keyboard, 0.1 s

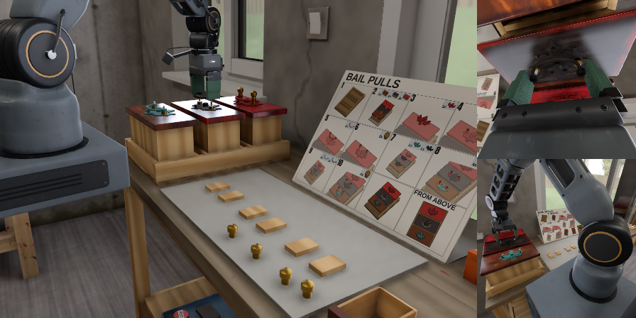R -92 184 1129, 0 100 0, -49 0 87, 89. Base. Camera 376, 0 32 95, 100 0 0

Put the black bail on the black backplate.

> f2 x10
